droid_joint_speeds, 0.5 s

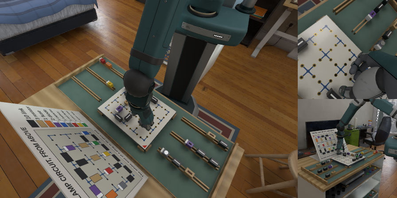R joints 5 51 94 35 -83, 559 -72 97, -12 -59 -80, 16 78 -60, 18, tips 15 45 122, 23 77 99, 5 78 104. Torso joints 716. Base. Camera 785 68 599, -53 -20 -83, -43 90 5

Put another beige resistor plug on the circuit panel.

[-0.19, -0.04, 0.10, -0.06, 0.69, 0.81, 0.000, 0.000, 0.000, 0.000, 0.000, 0.000, 0.000, 0.000, 0.000, 0.000, 0.000, 0.000, 0.000]
